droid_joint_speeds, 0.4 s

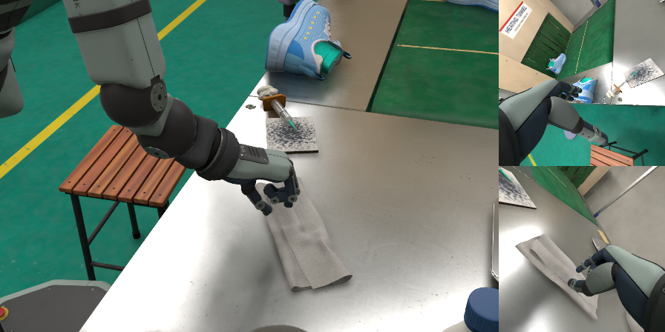R joints 150 24 -46 136 -38 32 -44, 399 -410 48, 21 -5 -98, 95 -23 21, 8, tips 13 24 104, 13 54 105, 5 36 62, -8 34 55. L joints 160 -5 60 105 51 -24 19, 434 -49 235, 0 0 -100, -100 0 0, 81, tips 13 10 103, 18 -89 104, 3 -89 105, -11 -90 102. Torso joints 629. Camera 130 -946 543, 32 75 -58, 90 -43 -5

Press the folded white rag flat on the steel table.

[0.04, -0.23, 0.01, -0.07, 0.16, -0.27, 0.33, 0.89, 0.000, 0.000, 0.000, 0.000, 0.000, 0.000, 0.000, 0.000, 0.000, 0.000, 0.000, 0.000, 0.00, 0.00, 0.00, 0.00, 0.00, 0.00, 0.00, 0.00, 0.000, 0.000, 0.000, 0.000, 0.000, 0.000, 0.000, 0.000, 0.000, 0.000, 0.000, 0.000, 0.000]
